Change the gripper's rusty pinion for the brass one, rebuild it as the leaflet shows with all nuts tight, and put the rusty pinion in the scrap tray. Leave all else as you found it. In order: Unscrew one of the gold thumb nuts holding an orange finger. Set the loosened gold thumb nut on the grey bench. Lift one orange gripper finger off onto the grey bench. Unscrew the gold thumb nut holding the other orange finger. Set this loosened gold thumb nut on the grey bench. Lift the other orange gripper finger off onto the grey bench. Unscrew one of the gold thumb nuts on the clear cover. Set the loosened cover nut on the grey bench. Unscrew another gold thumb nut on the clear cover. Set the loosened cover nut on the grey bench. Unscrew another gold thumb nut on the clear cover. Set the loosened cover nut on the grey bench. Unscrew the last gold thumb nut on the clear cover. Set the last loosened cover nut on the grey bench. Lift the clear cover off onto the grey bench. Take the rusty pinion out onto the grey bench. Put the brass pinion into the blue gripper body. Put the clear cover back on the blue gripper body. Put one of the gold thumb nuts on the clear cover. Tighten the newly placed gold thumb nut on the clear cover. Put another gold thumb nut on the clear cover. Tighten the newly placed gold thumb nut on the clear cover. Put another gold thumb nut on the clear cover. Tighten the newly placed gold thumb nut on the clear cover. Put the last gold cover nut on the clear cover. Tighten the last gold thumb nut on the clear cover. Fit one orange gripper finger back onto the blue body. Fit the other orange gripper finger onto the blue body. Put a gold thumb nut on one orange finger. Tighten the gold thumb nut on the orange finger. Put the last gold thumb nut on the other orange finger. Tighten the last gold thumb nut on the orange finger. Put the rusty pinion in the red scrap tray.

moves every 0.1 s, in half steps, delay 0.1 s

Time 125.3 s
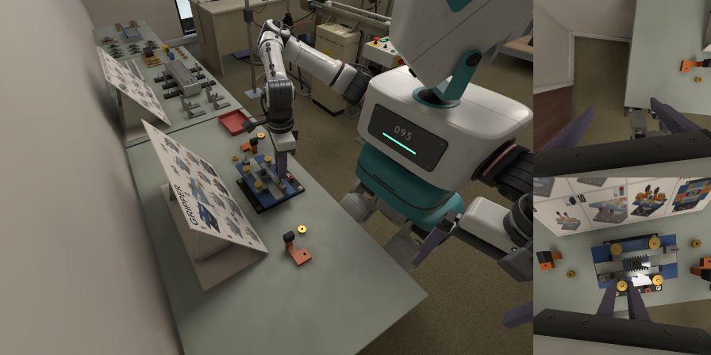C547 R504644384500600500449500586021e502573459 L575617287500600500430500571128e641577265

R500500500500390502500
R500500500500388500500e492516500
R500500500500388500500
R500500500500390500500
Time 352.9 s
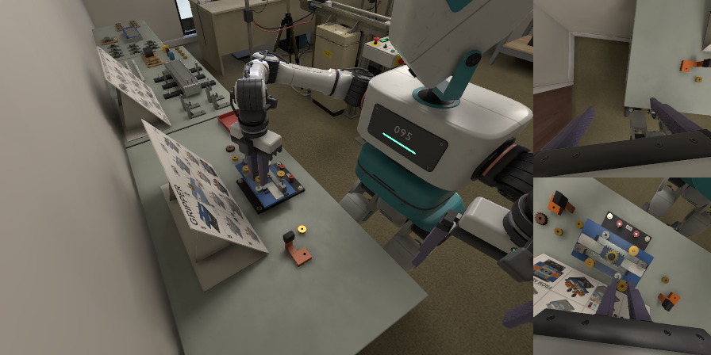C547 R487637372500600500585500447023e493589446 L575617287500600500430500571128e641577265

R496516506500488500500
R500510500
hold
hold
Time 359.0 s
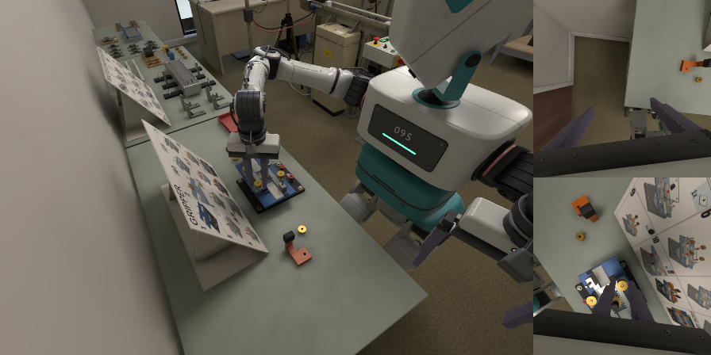C547 R486645374500600500402500480029e494587448 L575617287500600500430500571128e641578265

R498502500500386502500
R500500500500384502500
R500500500500384500500e498508498
R500500500500386500500
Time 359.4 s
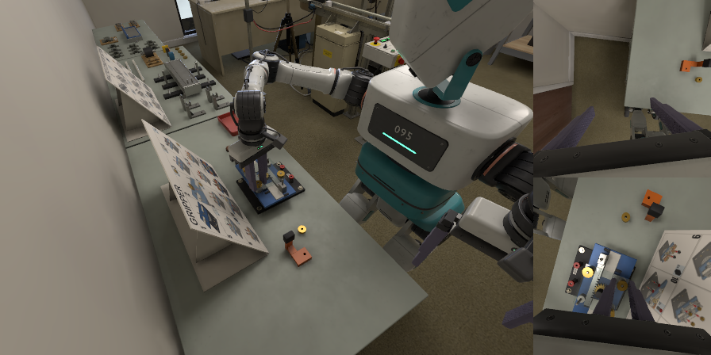C547 R486645374500600500444500417029e494589448 L575617287500600500430500571128e641577265

R500500500500386500500
R500500500500386500500e498508496
R500500500500386500500
R500500500500386502500
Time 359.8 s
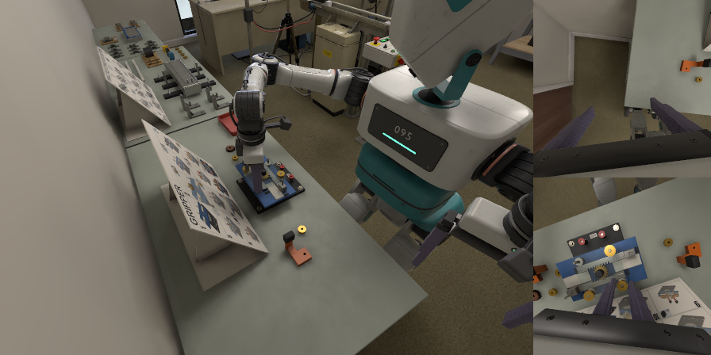C547 R486645374500600500526500403029e493591447 L575617287500600500430500571128e641577265

R500500500500386502500e500502502
R500500500500392500500
R500498500500434500500
R500502500500478500500
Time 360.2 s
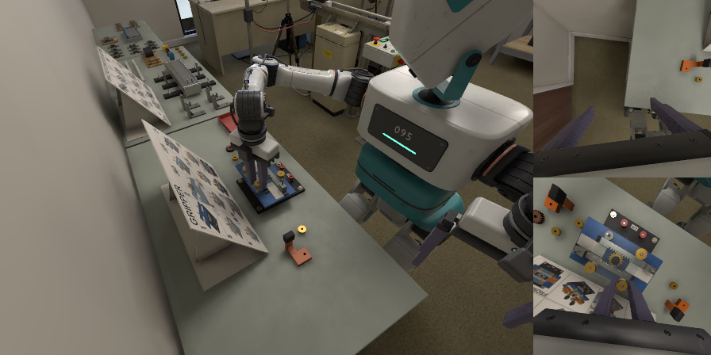C547 R486645374500600500583500444029e493592447 L575617287500600500430500571128e641577265

R500500500500496500500
hold
hold
R500500500500500500471
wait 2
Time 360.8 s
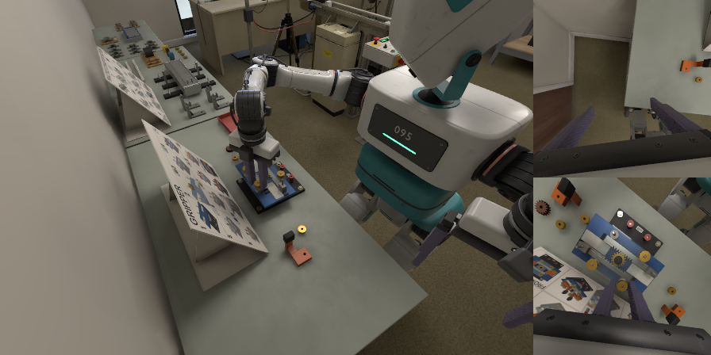C547 R486645374500600500584500446029e493592447 L575617287500600500430500571128e641577265

hold
hold
hold
R500500500500508500500
R500500500500546500500
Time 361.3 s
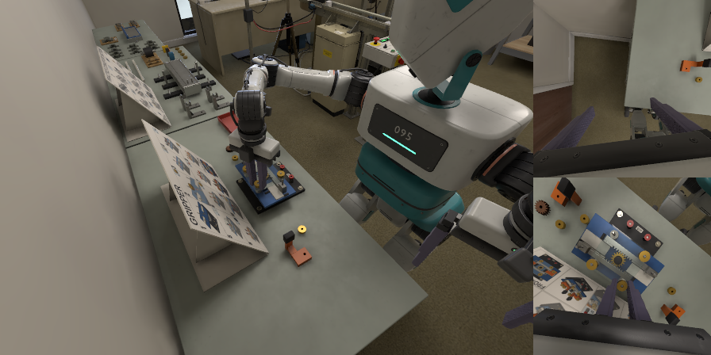C547 R486645374500600500584500446023e493592447 L575617287500600500430500571128e641577265

R500500500500586500500
R500500500500604500500e502490502
R500500500500608500500
R500500500500608500500
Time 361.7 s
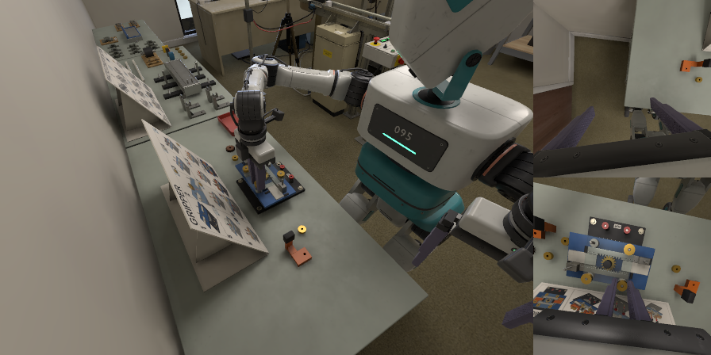C547 R486645374500600500535500406023e493591447 L575617287500600500430500571128e641577265

R500500500500608500500e502492502
R500500500500608500500
R500500500500608500500e504486504
R500500500500608500500
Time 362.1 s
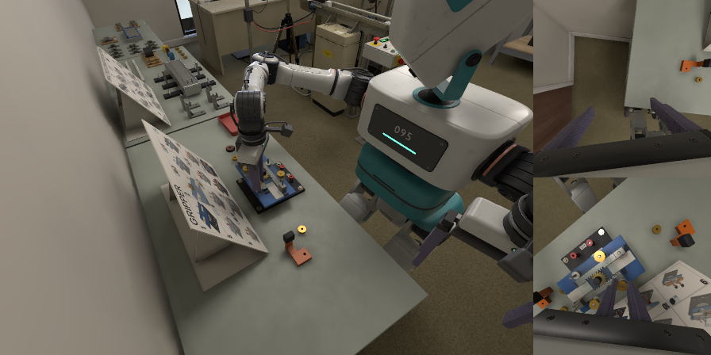C547 R486645374500600500455500410023e494589447 L575617287500600500430500571128e641577265

R500500500500608500500
R500500500500608500500e502492502
R500500502500608500500
R500500502500608500500e504486504
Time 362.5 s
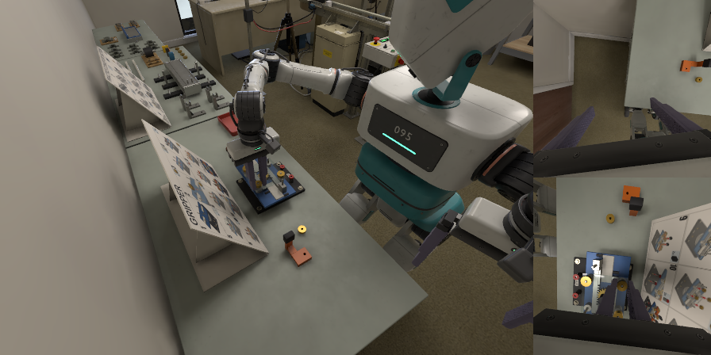C547 R486645374500600500404500472023e494587448 L575617287500600500430500571128e641577265

R500500502500608500500
R500500502500608500500
R500500502500608500500e504488502
R500500500500608500500
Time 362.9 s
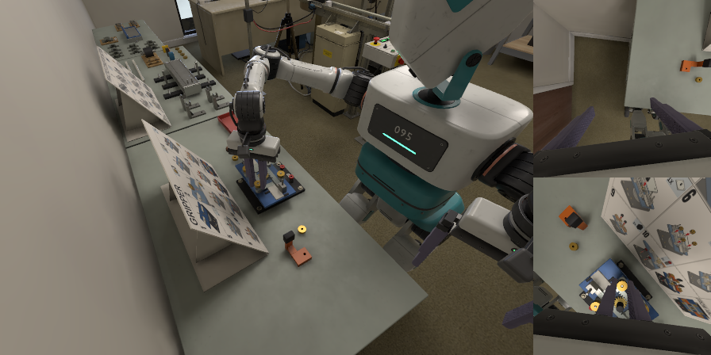C547 R486645374500600500414500551023e495584448 L575617287500600500430500571128e641577265

R500500500500608500500
R500500500500608500500e504486500
R500500500500608500500
R500500500500608500500
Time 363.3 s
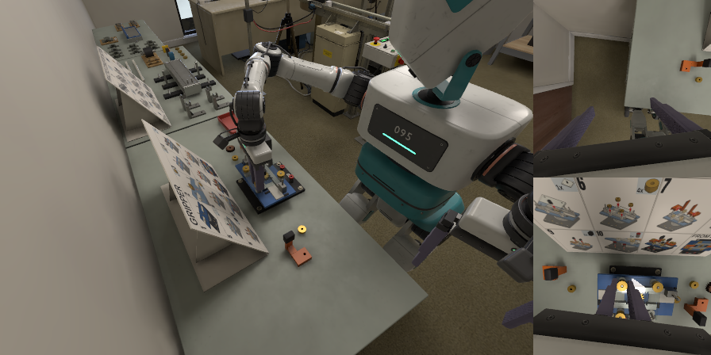C547 R486645374500600500488500599023e496582448 L575617287500600500430500571128e641577265

R500500500500608500500e506484500
R500500500500608500500
R500500500500608500500
R500500500500608500500e506484500
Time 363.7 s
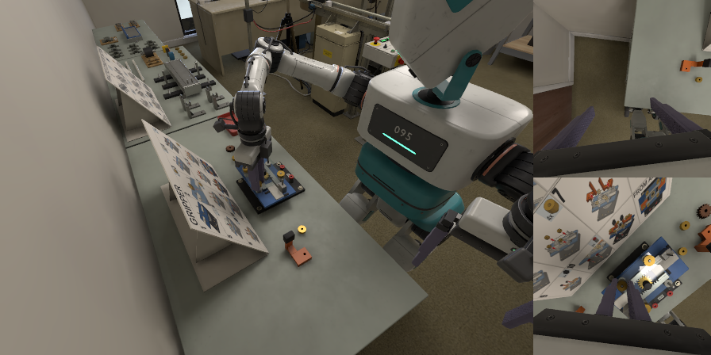C547 R486645374500600500556500583023e497579448 L575617287500600500430500571128e641577265

R500500500500600500510
R500500500500562500506
R500500500500522500500
hold
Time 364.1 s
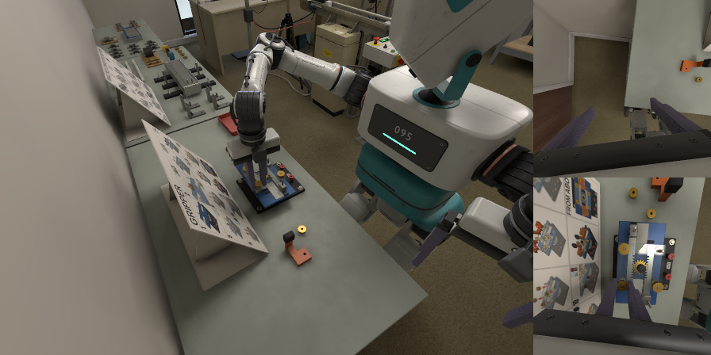C547 R486645374500600500593500538033e497577448 L575617287500600500430500571128e641577265

R500500500500492500500
R500500500500450500500
R500500500500406500500e496510502
R500500500500386500500
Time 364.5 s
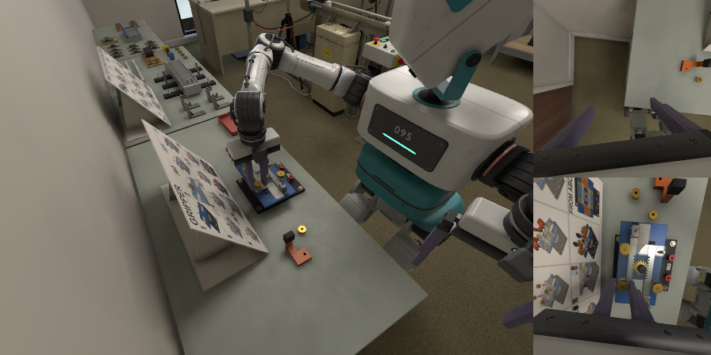C547 R486645374500600500580500560029e497578448 L575617287500600500430500571128e641577265

R500500500500384500500
R500500500500384500500e496512500
R500500500500382500500
R500500500500382500500
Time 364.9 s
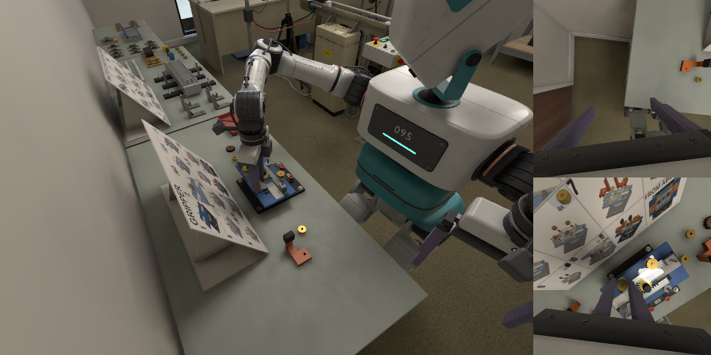C547 R486645374500600500505500600029e496582448 L575617287500600500430500571128e641577265

R500502500500384500500e496512498
R500500500500384502500
R500500500502382502500
R500500500502382500500e496510496
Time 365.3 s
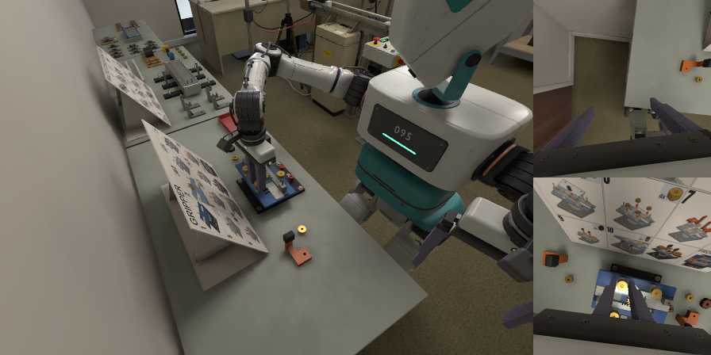C547 R486645374500600499425500567029e495585448 L575617287500600500430500571128e641577265

R500500500500384500500
R500500500500384500500
R500500500500382500500e498508498
R500500500500382500500
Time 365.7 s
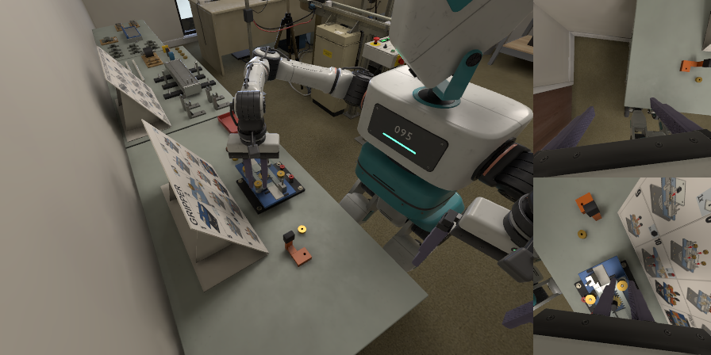C547 R486645374500600500401500484029e494587448 L575617287500600500430500571128e641577265

R500500500500384502500
R500500500500384502500e498508498
R500500500500382500500
R500500500500382500500
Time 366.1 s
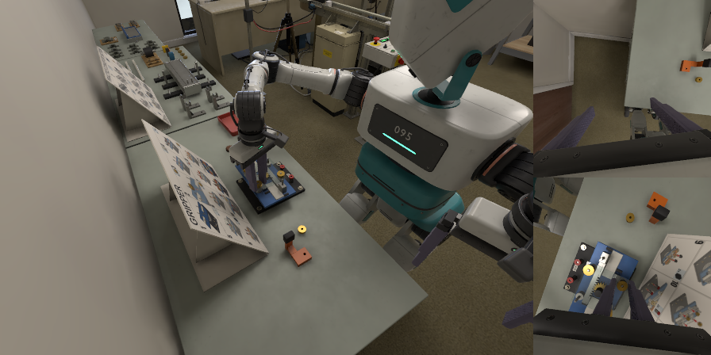C547 R486645374500600500450500413029e493589448 L575617287500600500430500571128e641577265

R500502500500384500500e498508498
R500500500500384500500
R500500500500384500500
R500500500500382500500e498508498
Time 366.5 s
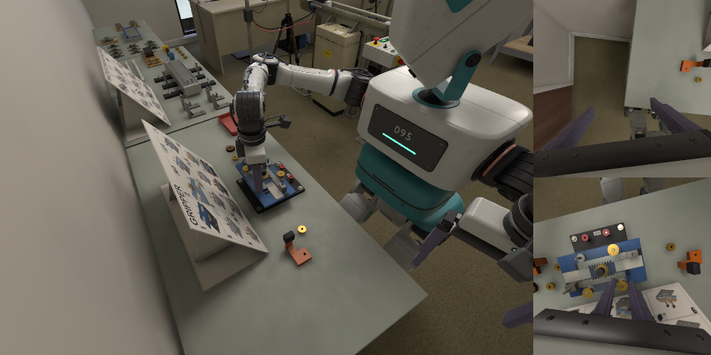C547 R486645374500600500535500407029e493592447 L575617287500600500430500571128e641577265

R500500500500390500500
R500500500500432500500
hold
hold
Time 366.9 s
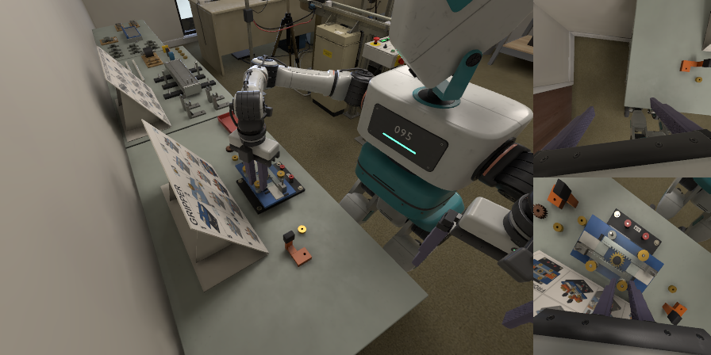C547 R486645374500600500584500446029e493593447 L575617287500600500430500571128e641577265

R500500500500500500500
hold
hold
R500500500500500500471
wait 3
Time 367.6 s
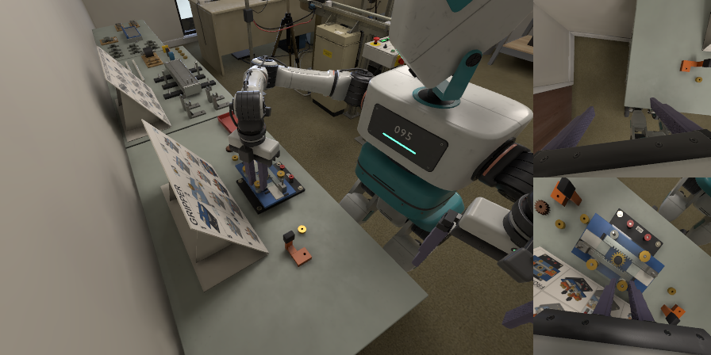C547 R486645374500600500584500446022e493593447 L575617287500600500430500571128e641577265

hold
hold
R500500500500508500500
R500500500500546500500
R500500500500586500500e502490502
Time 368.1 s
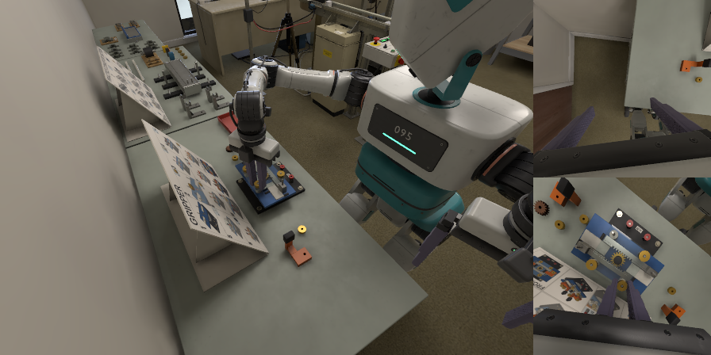C547 R486645374500600500580500441021e493593447 L575617287500600500430500571128e641577265

R500500500500604500500
R500500500500608500500
R500500500500608500500e502490500
R500500500500608500500
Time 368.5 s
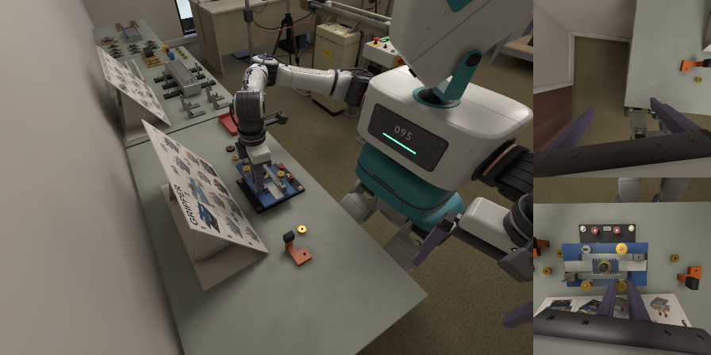C547 R486645374500600500515500401021e493591447 L575617287500600500430500571128e641577265

R500500500500608500500
R500500500500608500500e504484502
R500500500500608500500
R500500500500608500500
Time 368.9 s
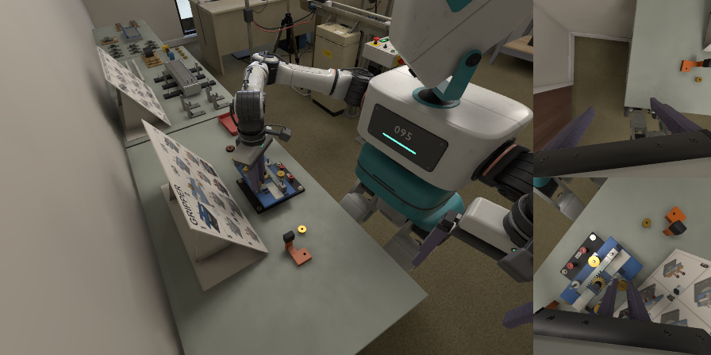C547 R486645374500600500438500421021e494588448 L575617287500600500430500571128e641577265

R500500500500608500500
R500500500500608500500e502490498
R500500500500608500500
R500500500500608500500e504486502
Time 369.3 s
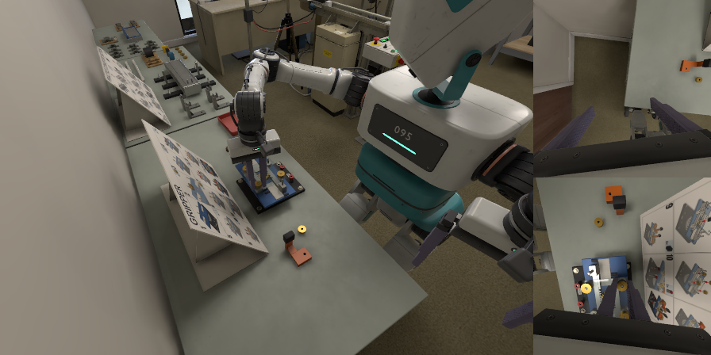C547 R486645374500600500400500491021e494587448 L575617287500600500430500571128e641577265

R500500500500608500500
R500500500500608500500
R500500500500608500500e504488502
R500500500500608500500
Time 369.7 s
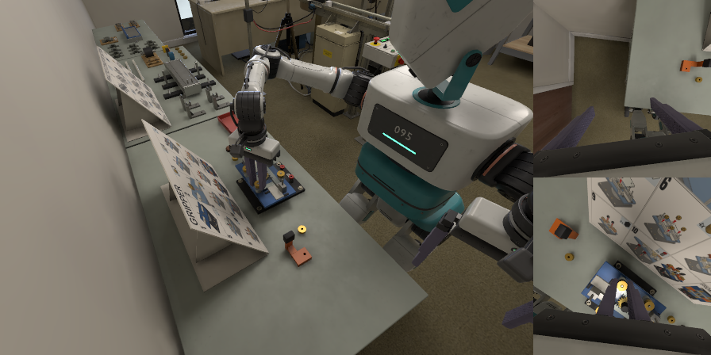C547 R486645374500600500426500567021e495584448 L575617287500600500430500571128e641577265

R500500500500608500500
R500500500500608500500e504486502
R500500500500608500500
R500500500500608500500
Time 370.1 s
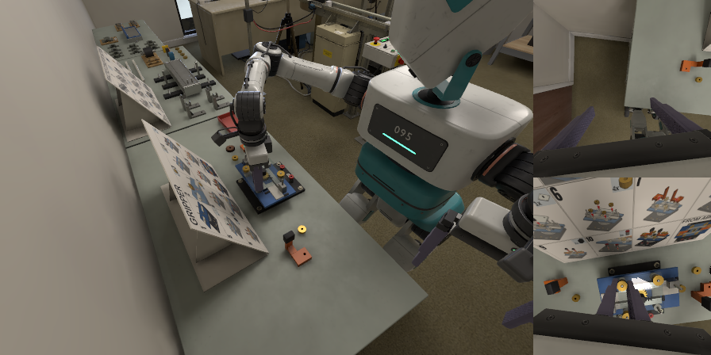C547 R486645374500600500498500600021e496581448 L575617287500600500430500571128e641577265

R500500500498608500500e506484502
R500500500498608500500
R500500500500608500500
R500500500500600500510e506486500
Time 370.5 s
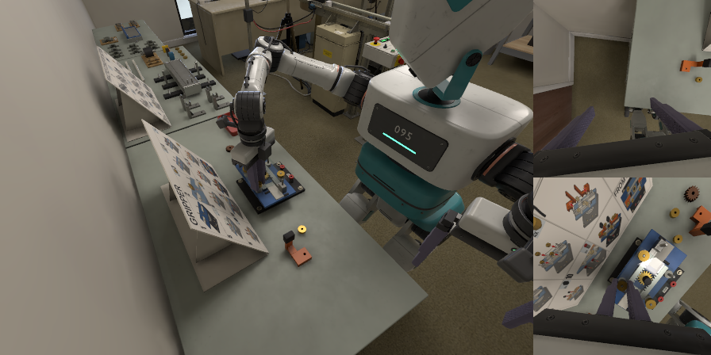C547 R486645374500600500572500570021e497579448 L575617287500600500430500571128e641577265

R500500500500562500507
R500500500500522500500
hold
R500500500500492500500
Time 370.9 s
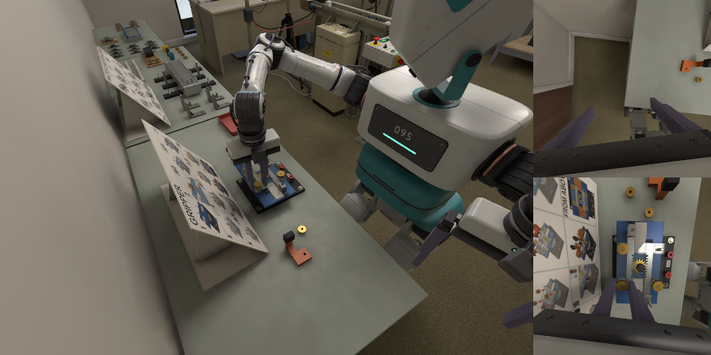C547 R486645374500600500593500538028e497577448 L575617287500600500430500571128e641577265

R500500500500450500500
R500500500500406500500e496512502
R500500500500386500500
R500500500500384500500
